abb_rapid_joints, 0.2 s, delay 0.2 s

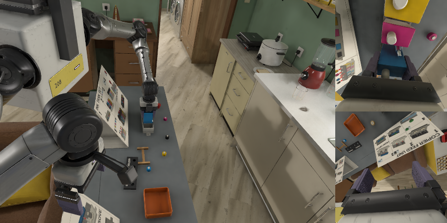R joints 43 75 -20 131 -83 115 -129, 345 -386 1361, 0 0 -100, 0 -100 0, 94. L joints 44 69 -97 114 48 -54 -9, 299 362 952, 1 0 -100, 94 34 1, 52. Torso joints 752. Base. Camera 522 -633 1791, -9 78 -62, 98 19 10
T_ROB_R: MoveAbsJ [43.3,74.7,-20.3,130.9,-82.6,115.4,-129.3], vmax, fine, tool0;
T_ROB_R: g_MoveTo 94.0;
T_ROB_L: MoveAbsJ [43.9,68.8,-96.8,114.2,47.8,-54.4,-9.3], vmax, fine, tool0;
T_ROB_L: g_MoveTo 51.6;
Set_torso [752.4];
Set_base [0.0,0.0,0.0];

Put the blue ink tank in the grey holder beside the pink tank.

T_ROB_L: MoveAbsJ [42.9,67.7,-97.0,112.5,47.0,-53.4,-9.1], vmax, fine, tool0;
T_ROB_L: g_MoveTo 40.6;
Set_base [0.0,-0.2,0.0];
